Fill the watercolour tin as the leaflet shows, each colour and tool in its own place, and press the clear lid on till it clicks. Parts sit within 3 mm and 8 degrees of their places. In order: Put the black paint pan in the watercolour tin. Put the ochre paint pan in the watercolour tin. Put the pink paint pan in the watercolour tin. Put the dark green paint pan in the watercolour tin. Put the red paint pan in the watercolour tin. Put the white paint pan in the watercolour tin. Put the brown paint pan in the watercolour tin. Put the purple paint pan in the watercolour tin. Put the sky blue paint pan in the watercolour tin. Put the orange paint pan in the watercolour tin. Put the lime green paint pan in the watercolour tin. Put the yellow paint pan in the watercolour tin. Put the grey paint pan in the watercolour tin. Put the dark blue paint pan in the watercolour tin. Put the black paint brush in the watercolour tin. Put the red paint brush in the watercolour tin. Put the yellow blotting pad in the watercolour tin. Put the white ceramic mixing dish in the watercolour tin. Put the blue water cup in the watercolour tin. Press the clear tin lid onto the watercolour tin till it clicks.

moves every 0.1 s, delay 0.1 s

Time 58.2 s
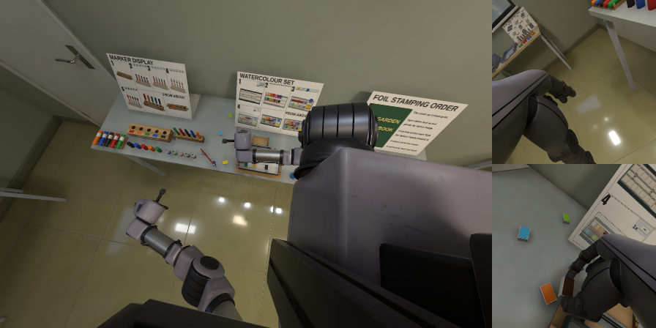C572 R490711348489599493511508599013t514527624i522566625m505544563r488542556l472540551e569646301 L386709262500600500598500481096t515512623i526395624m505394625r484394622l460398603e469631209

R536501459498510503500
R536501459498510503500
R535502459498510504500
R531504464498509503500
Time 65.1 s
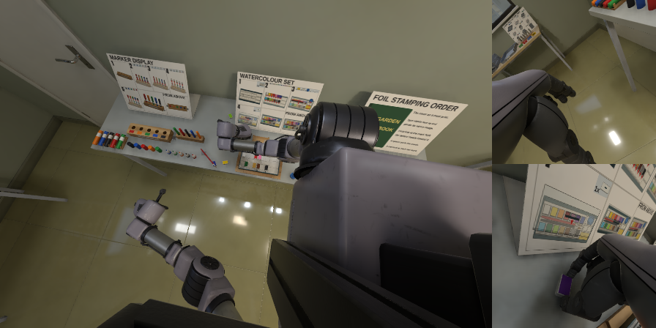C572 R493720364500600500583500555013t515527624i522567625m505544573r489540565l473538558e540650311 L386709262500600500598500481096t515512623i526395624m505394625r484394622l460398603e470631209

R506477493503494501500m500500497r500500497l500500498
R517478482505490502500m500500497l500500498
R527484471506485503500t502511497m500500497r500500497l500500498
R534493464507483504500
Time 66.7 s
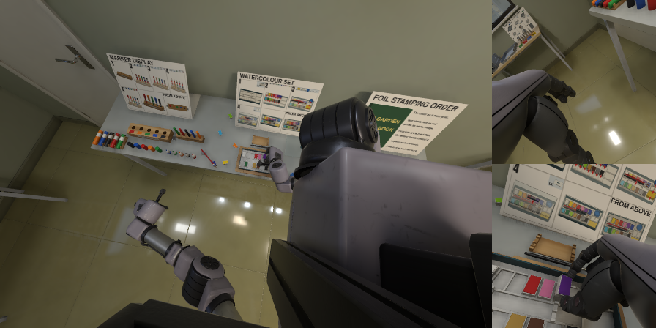C572 R526715329474595517536493593014t515527624i522566625m505545563r488543556l472540551e596631274 L386709262500600500598500481096t515512623i526395624m505394625r484394622l460398603e470631209

hold
R500500500499501501500
R500501499
R501505499500500504500
R501508500501499506500
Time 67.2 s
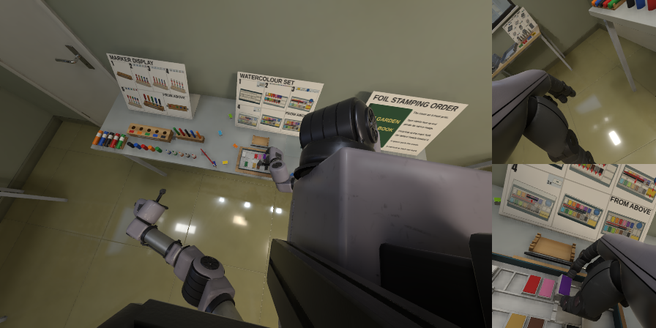C572 R526715329472595517537494593014t515527624i522566625m505545563r488543556l472540551e596631274 L386709262500600500598500481096t515512623i526395624m505394625r484394622l460398603e470631209

R502508500501499504500
R500505500500500501500
R498502498499501493500
R498500498498502485500
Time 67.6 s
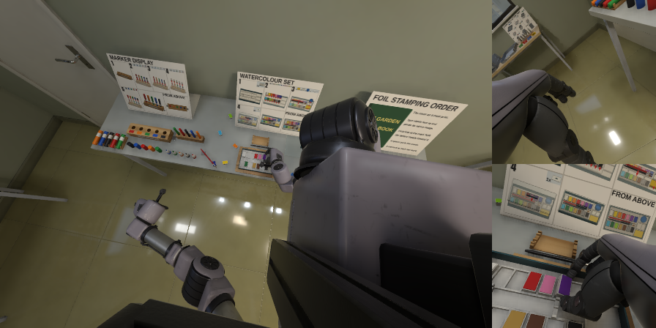C572 R526718329469593517536495593014t515527624i522566625m505545563r488543556l472540551e596630275 L386709262500600500598500481096t515512623i526395624m505394625r484394622l460398603e470631209

R496500499493502481500
R496501502489502481500t501509498i499491498
R498501502492501489500t500503499i499497499
R499501500t500499500i500500499
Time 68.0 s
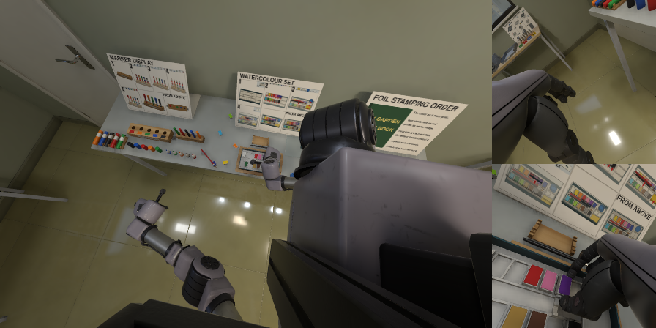C572 R526718329493599507537496593014t515527624i522567625m505545563r488543556l472540551e589636275 L385709263500600500598500481096t515512623i526395624m505394625r484394622l460398603e470631209

R501501499499500499500i500501500
Rt500499500
Rt500499500i500501500
Rt500496500i500503500
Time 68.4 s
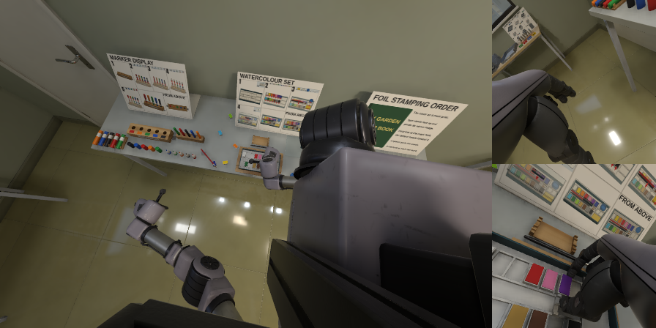C572 R526718329495600506537496593016t515526624i522568625m505545563r488543556l472540551e588637275 L386709262500600500598500481096t515512623i526395624m505394625r484394622l460398603e470631209

Ri500504500
Rt501496500
Rt501497500i500504500
R501500501i500505500
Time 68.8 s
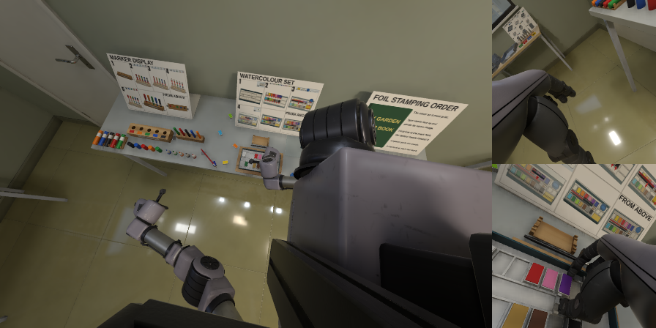C572 R526718328495600506537496593019t515523624i522569625m505545563r488543556l472540551e588637275 L385709262500600500598500481096t515512623i526395624m505394625r484394622l460398603e470631209

R501498501
R501496501t501498500i500505501
R500497501
Rt500500501m500499511r500497510l501498509
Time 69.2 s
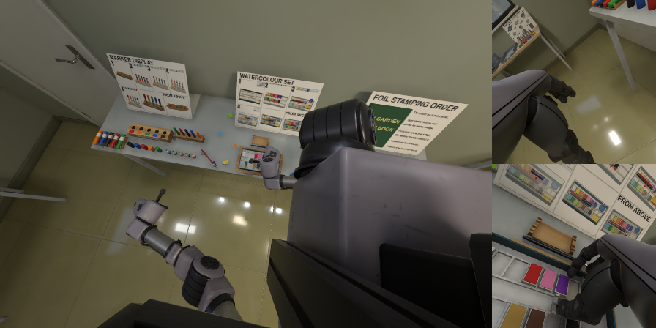C572 R526717328495600506537496593022t516520624i523571625m505545563r488543556l472540551e589637275 L386709262500600500598500481096t515512623i526395624m505394625r484394622l460398603e470631209

Rt500506500i500497500m500499510l501498508
Rt500511498i499492498m500500505r500499505l500500504
Rt500508498i499493499m500500497r500500497l500500498
Rt499496501i500503501m500500502r500500502l500500501
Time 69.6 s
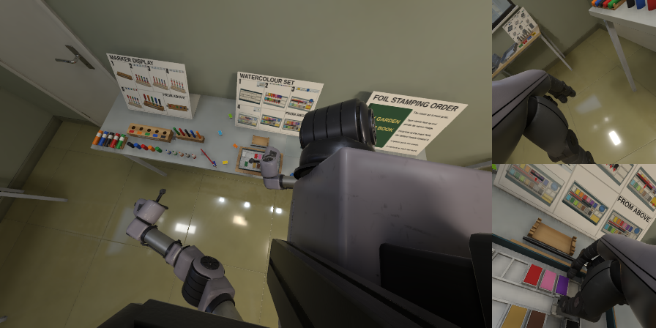C572 R526717329495600506537496593013t516528623i522567624m505544572r489540564l473538558e589637276 L386709262500600500598500481096t515512623i526395624m505394625r484394622l460398603e470631209

R497496501t499492502i500506502
R491489505500498499500i501506501
R479487513500495499500t500496500i500504500r500500501l500500501
R467493522499492499500t500497500
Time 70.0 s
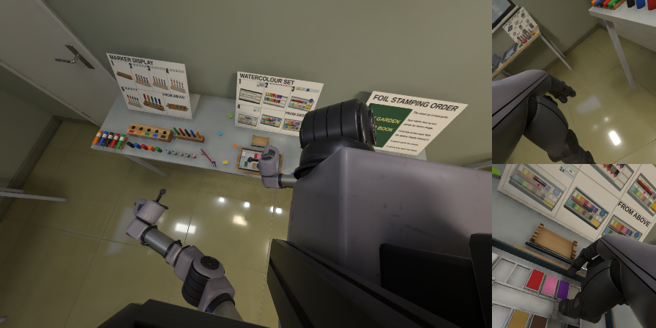C572 R523714330496600506535496594022t514521625i523573626m505544574r489540566l473538559e588637276 L386709262500600500598500481096t515512623i526395624m505394625r484394622l460398603e470631209

R459499527499490499500
R456500528499489499500
R457499528499489499500
R456499528499489499500
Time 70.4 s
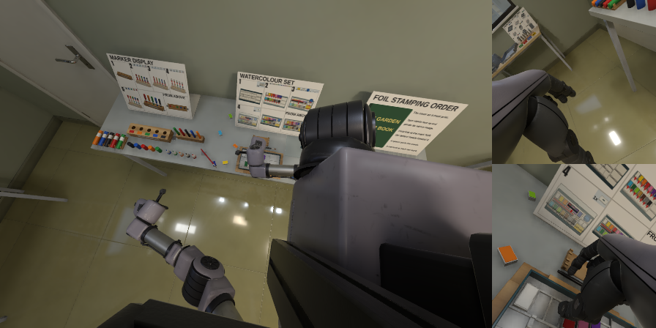C572 R506713341496600503521497598025t514519625i523574626m505544574r489540566l473538559e579644288 L386709262500600500598500481096t515512623i526395624m505394625r484394622l460398603e470631209

R457500528499489499500
R457500527499489499500
R458500528500489499500
R458500527500490499500
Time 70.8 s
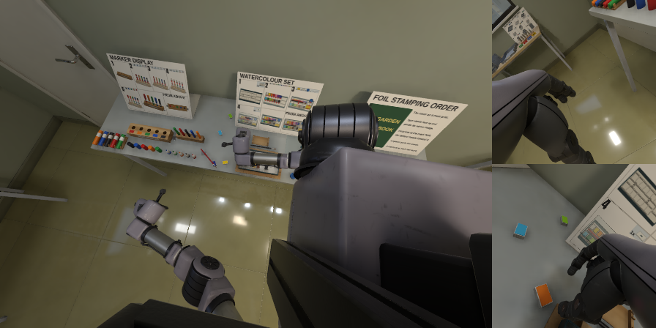C572 R487713354498600501504499600025t514519625i523574626m505544574r489540566l473538559e564648300 L386709262500600500598500481096t515512623i526395624m505394625r484394622l460398603e470631209

R456500528500490499500
R455499528500489499500
R461499525500490499500
R468499521500492499500
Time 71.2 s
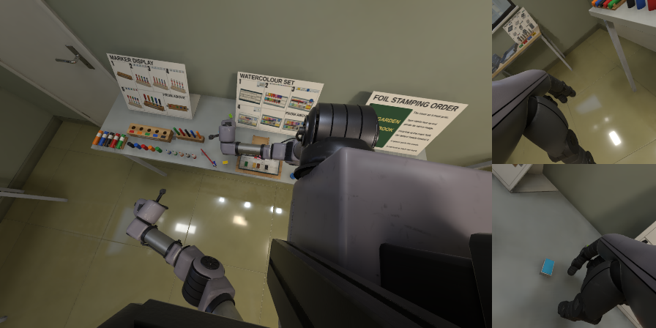C572 R468713366500600500488500599025t514519625i523574626m505544574r489540566l473538559e548650308 L385709262500600500598500481096t515512623i526395624m505394625r484394622l460398603e470631209

R479500514500495500500
R490500506
R499500500500499500500
hold
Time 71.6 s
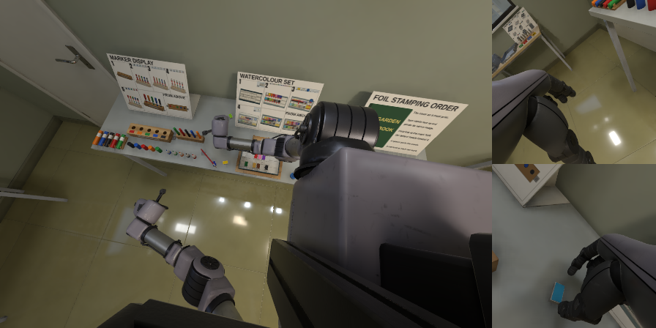C572 R460713371500600500482500598025t514519625i523574626m505544574r489540566l473538559e538649312 L386709262500600500598500481096t515512623i526395624m505394625r484394622l460398603e470631209

hold
R500509500500500501500
R499517499
R499517498
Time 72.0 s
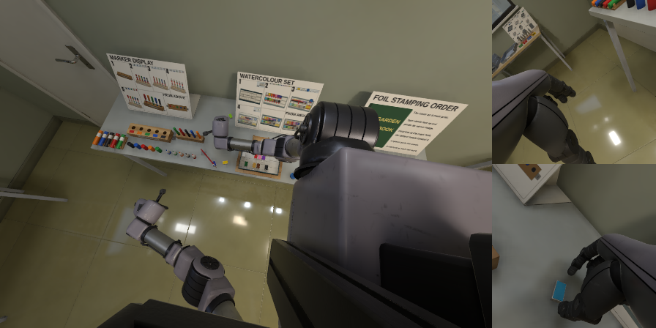C572 R460716370500600500481500598025t514519625i523574626m505544574r489540566l473538559e538649311 L386709262500600500598500481096t515512623i526395624m505394625r484394622l460398603e470631209

R499511499
R500506500
R500503501
hold
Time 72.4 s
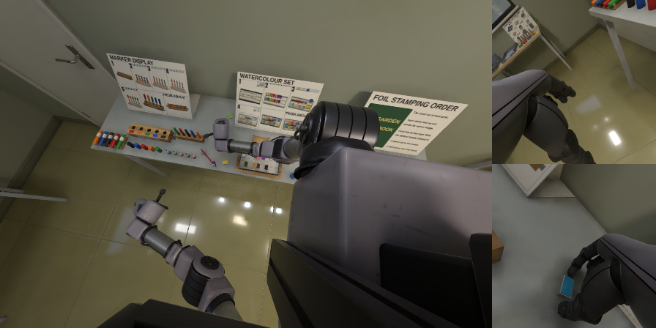C572 R460720370500600500481500598025t514519625i523574626m505544574r489540566l473538559e536650310 L386709262500600500598500481096t515512623i526395624m505394625r484394622l460398603e470631209

R500500500
Rt501504499i500498500
Rt501507500i500495500
Ri499492500
Rt500505500i499495500
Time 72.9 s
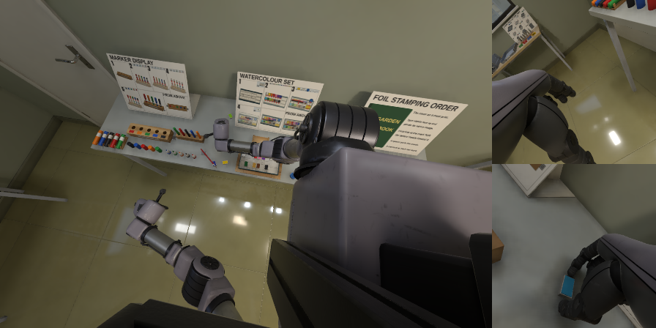C572 R460720370500600500481500598021t515522624i523572626m505544574r489540566l473538559e536650310 L386709262500600500598500481096t515512623i526395624m505394625r484394622l460398603e470631209

Rt500505500i500495500
Rt500502499i500498499
Rt500506498i499493498m500500499r500500499l500500499
Rt501511497i499489497m500500497r500500497l500500497
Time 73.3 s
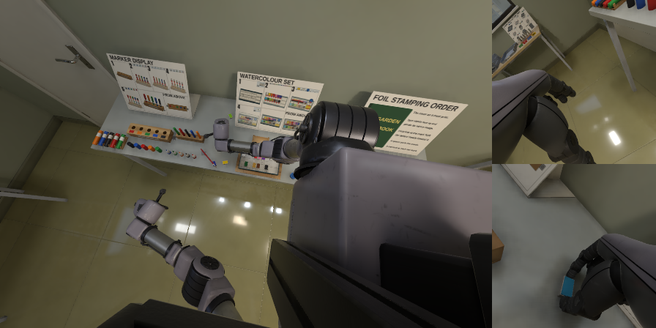C572 R460720370500600500481500598015t515525625i522567626m505544574r489540566l473538559e536650310 L386709262500600500598500481096t515512623i526395624m505394625r484394622l460398603e470631209

R500498500t502513497i499487497
R502487497499502501500m500500497r500500497l500500498
R506476493498505502500t502513497i499488496m500500497r500500497l500500498
R515476481497509502500m500500497r500500497l500500498
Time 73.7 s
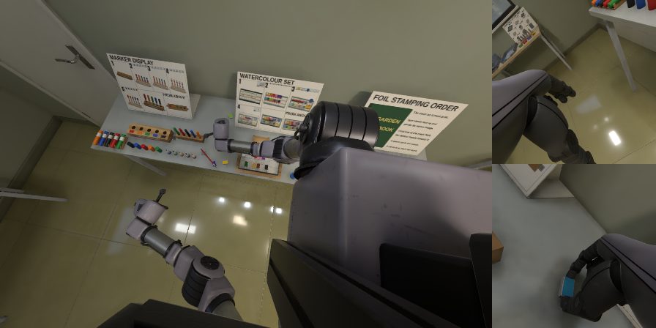C572 R460718370499600500483500598013t514526624i522566626m505544571r489540563l473538556e537650310 L385709262500600500598500481096t515512623i526395624m505394625r484394622l460398603e470631209

R523484468496511503500m500500497r500500497l500500498
R528493460496513503500
R529498459496513504500t503513497m500500497r500501497l500501498
R529500459496513504500
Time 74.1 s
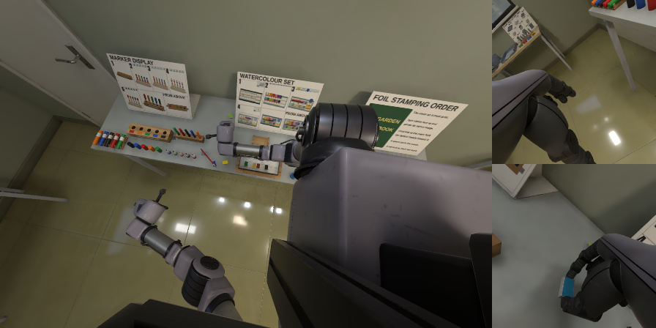C572 R469710358494600496498504600013t514526624i522565625m505544567r489540559l473538554e548651305 L386709262500600500598500481096t515512623i526395624m505394625r484394622l460398603e470631209

R529501459496513504500m500500497r500501498l500501498
R529501458496513504500
R529502459497512504500m500501498r500501499l500501499
R529503459497512504500
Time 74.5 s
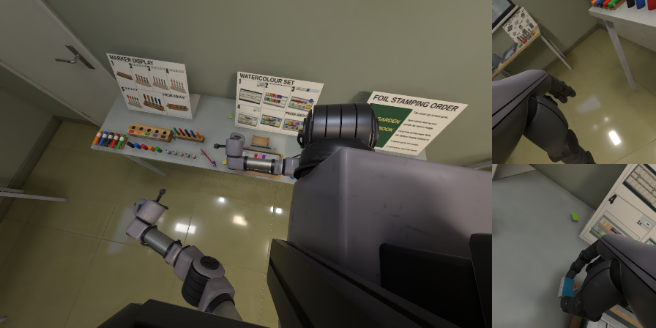C572 R481710340487599492517510598013t514526624i522565625m505544564r488541557l473539552e560651291 L386709262500600500598500481096t515512623i526395624m505394625r484394622l460398603e469631209

R528504461497512505500
R523508468498511504500
R516512478498508503500
R508510488
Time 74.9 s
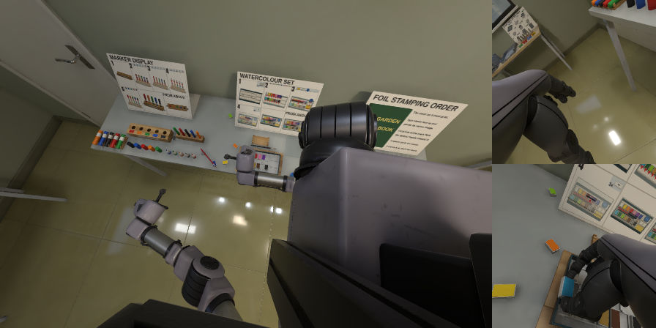C572 R493712324479597492533515593014t514526624i522565625m505545563r488542556l472540551e569647274 L386709262500600500598500481096t515512623i526395624m505394625r484394622l460398603e469631209

hold
hold
hold
R499499501500501500500
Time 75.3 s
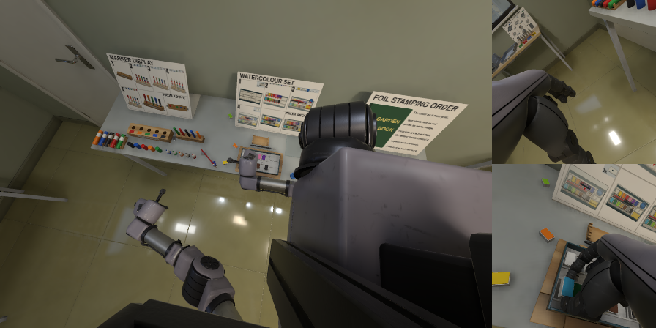C572 R495714321477597492535516592014t514526624i522565625m505545563r488542556l472540551e571646271 L386709262500600500598500481096t515512623i526395624m505394625r484394622l460398603e470631209

R499500501500502499500t504513497r500501499l500501499
R498504501
R498508500
R499507500
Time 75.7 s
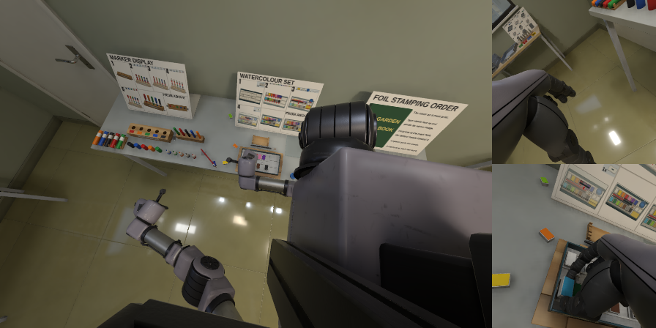C572 R494715321478597492537516591014t515526624i522565625m505545563r488543555l472540551e569647271 L386709262500600500598500481096t515512623i526395624m505394625r484394622l460398603e470631209

R500505500
R501502502500500499500
R502502502501500497500
R500502501502499490500
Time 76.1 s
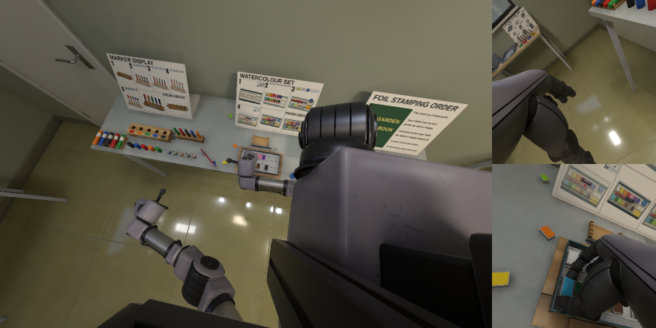C572 R494717322479597492537515591014t516526624i522565625m505545563r488543555l472540550e569647272 L386709262500600500598500481096t515512623i526395624m505394625r484394622l460398603e470631209

R497502499503498484500t501511498i499492498
R496501500502499487500t501504499i500497499
Rt501500500i500501500
Rt501500500
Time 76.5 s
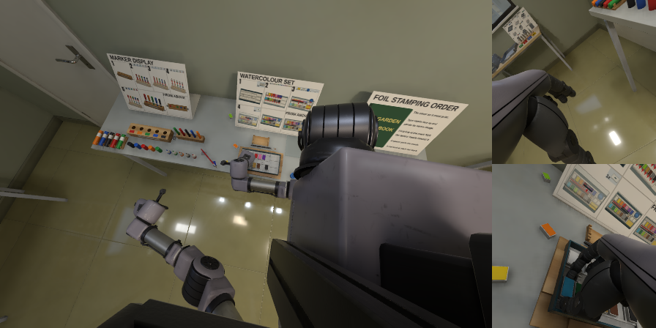C572 R494718322496600495538506592015t515525624i522565625m505545563r488543555l472541550e561650271 L385709262500600500598500481096t515512623i526395624m505394625r484394622l460398603e470631209

Rt501500500i500501500
Rt500499500i500501500
Rt500497500i500503500
Rt500496500i500503500
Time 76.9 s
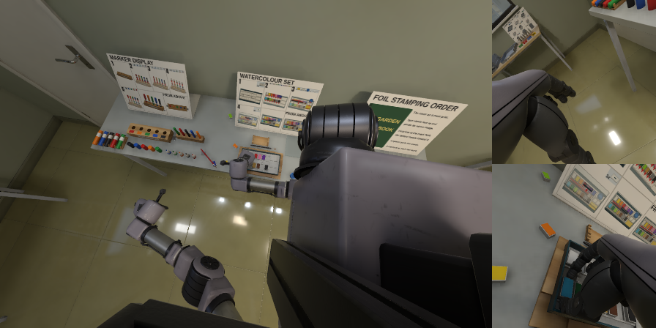C572 R494718322496600495538506592017t515524625i522567625m505545563r488543555l472541550e561650271 L386709262500600500598500481096t515512623i526395624m505394625r484394622l460398603e470631209

hold
Rt501497500
R500500499t501497500
R500498499
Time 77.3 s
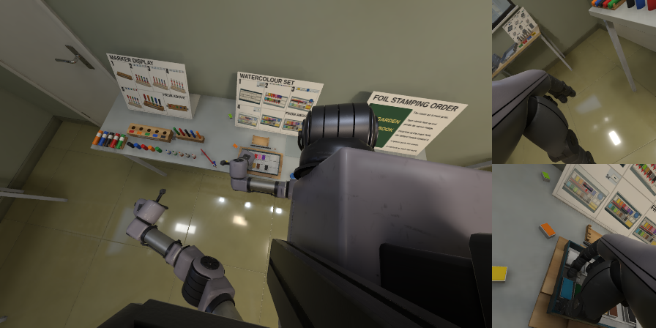C572 R494718322496600495538506592020t515522624i523570625m505545563r488543555l472541550e561650271 L386709262500600500598500481096t515512623i526395624m505394625r484394622l460398603e470631209

R499496499t500497500
R499497500t500497500
R500499500
hold
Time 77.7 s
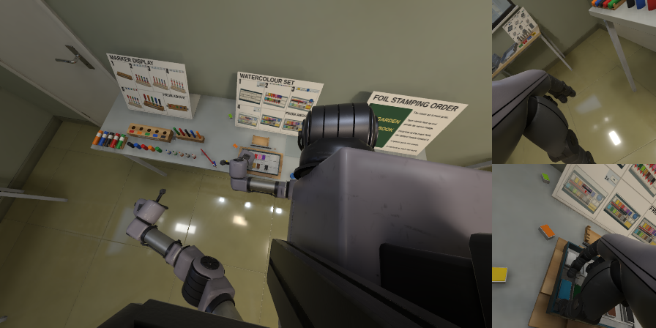C572 R494717322496600495538506592021t516521624i523570625m505545563r488543555l472541550e561650271 L386709262500600500598500481096t515512623i526395624m505394625r484394622l460398603e470631209

hold
R498492505501494500500
R495486511501487499500t499498500
R491489520501478499500t499500500m500499504r500499503l500499503
R488496527502470499500t499502500i500501500m500498507r500499505l500499504
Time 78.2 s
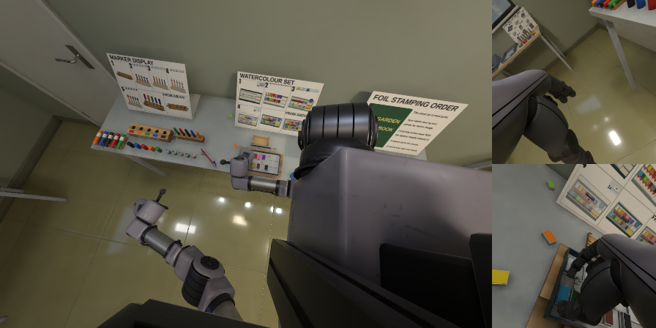C572 R493714324497600496529505596023t516519624i523570625m505545563r488543555l472541550e562650272 L386709262500600500598500481096t515512623i526395624m505394625r484394622l460398603e470631209

R488500530502467499500m500498507r500499505l500499504
R487500531502465500500i500502500m500500506r500499505l500499505
R486500531502465501500m500501504r500499505
R487500530502467501500m500501503r500499504l500499504
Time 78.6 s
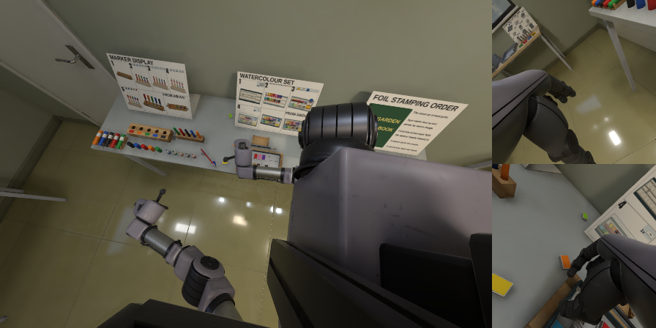C572 R488713336500600497482503598021t515521624i523571625m505543571r488542561l473539556e568648287 L386709262500600500598500481096t515512623i526395624m505394625r484394622l460398603e470631209

R489500527502471500500r500499503l500499502
R491500522502477501500m500500501
R495500512501487501500
hold
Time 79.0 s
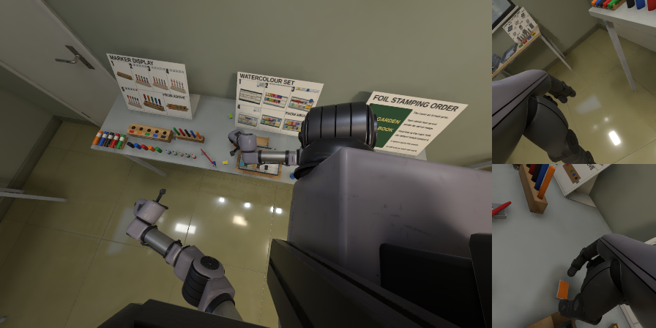C572 R483713348500600501442500582022t515521624i523572625m505544574r489540566l473538559e572644304 L386709263500600500598500481096t515512623i526395624m505394625r484394622l460398603e470631209

hold
hold
R500508499499500500500
R500516499
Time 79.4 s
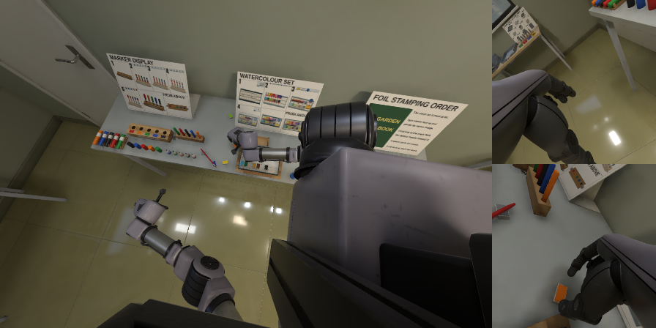C572 R482713349500600501439499579022t515521624i523572625m505544574r489540566l473538559e573644305 L386709262500600500598500481096t515512623i526395624m505394625r484394622l460398603e470631209

R500517499
R500513499
R500507500
R500503500t500501500
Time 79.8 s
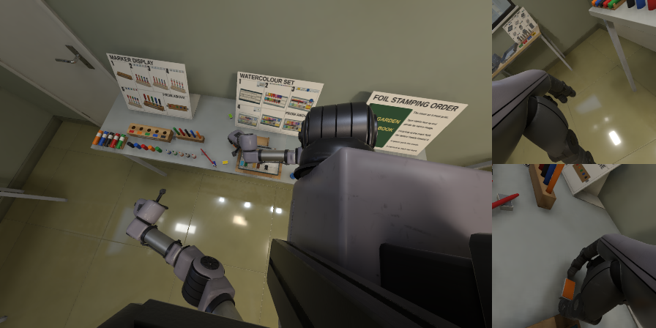C572 R482719348500600500439500579022t515521624i523572625m505544574r489540566l473538559e571645303 L386709262500600500598500481096t515512623i526395624m505394625r484394622l460398603e470631209

Rt500504500i500497500
Rt500504500i499493500
Rt500504500i499492500
Rt500504500i500497500
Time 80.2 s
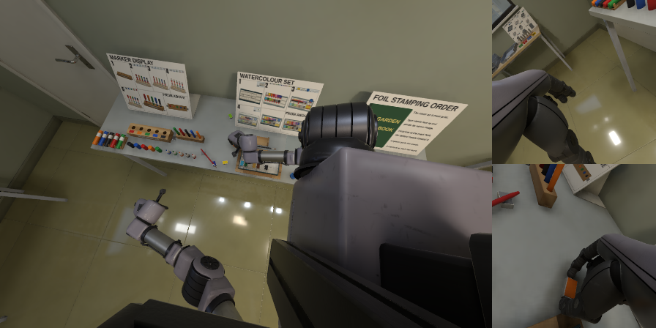C572 R482720348500600500439500579017t515524624i522569625m505544574r489540566l473538559e570645303 L386709262500600500598500481096t515512623i526395624m505394625r484394622l460398603e470631209

Rt500502500
Rt501507498i500495498m500500498r500500498l500500499
Rt501511497i499490497m500500497r500500497l500500497
R501498500500501500500t501512497i499489497m500500497r500500497
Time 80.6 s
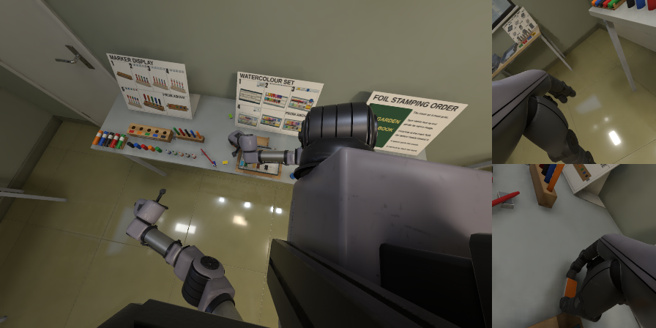C572 R482720348500600500439500579015t515525624i522566625m505544574r489540565l473538559e570645303 L386709262500600500598500481096t515512623i526395624m505394625r484394622l460398603e470631209

R503488499499507502500i499489497m500500497r500500497l500500498
R507479496499514503500i499488497m500500497r500500497l500500498
R516480490499523505500m500500497r500500497l500500498
R525487483499530507500t503511498i499489497m500500497r500500497l500500498
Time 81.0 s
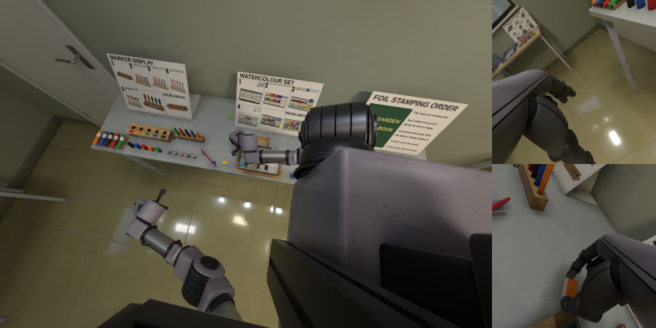C572 R484715348498600499448499585013t514526624i522566625m505544569r489540561l473538556e573644303 L386709263500600500598500481096t515512623i526395624m505394625r484394622l460398603e470631209

R531493480500533508500
R531498479502533507500m500500497r500501498l500501498
R531501479502533507500
R530503479503533507500
